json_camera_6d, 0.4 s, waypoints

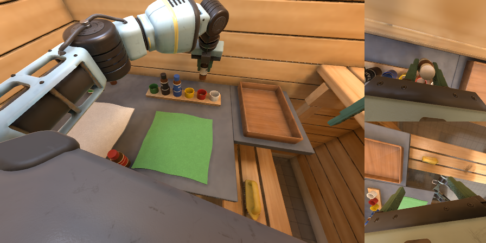R 329 45 211, 0 58 82, 26 79 -56, 110. L 98 -240 546, 6 27 96, 98 15 -10, 33. Base. Head 20 54. Camera 1220, 0 -58 -81
{"right": {"position": [0.329, 0.045, 0.211], "rotation": [0.967, -0.209, 0.148, 0.256, 0.789, -0.559], "gripper": 0.110}, "left": {"position": [0.098, -0.240, 0.546], "rotation": [0.170, -0.951, 0.260, 0.984, 0.147, -0.104], "gripper": 0.033}, "base": [0.000, 0.000, 0.000], "head": [0.349, 0.951]}

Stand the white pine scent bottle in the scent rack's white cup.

{"right": {"position": [0.329, 0.045, 0.210], "rotation": [0.967, -0.209, 0.148, 0.256, 0.789, -0.559], "gripper": 0.110}, "left": {"position": [0.141, -0.184, 0.499], "rotation": [0.169, -0.951, 0.260, 0.984, 0.146, -0.104], "gripper": 0.000}, "base": [0.000, 0.000, 0.000], "head": [0.349, 0.951]}
